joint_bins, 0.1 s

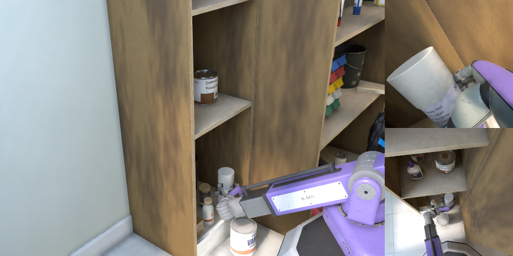R joints 35 58 92 96 69 17, 409 -496 105, 32 -89 -34, -94 -34 0, 82, tips 15 -1 122, 21 96 121, 4 96 123, -12 97 120, -28 96 101. Torso joints 78. Camera 687 1023 1189, -8 -89 -45, -100 10 -2

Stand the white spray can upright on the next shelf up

128 128 128 128 128 128 197 128 131 128 128 125 128 128 125 128 128 126 128 129 126 129 128
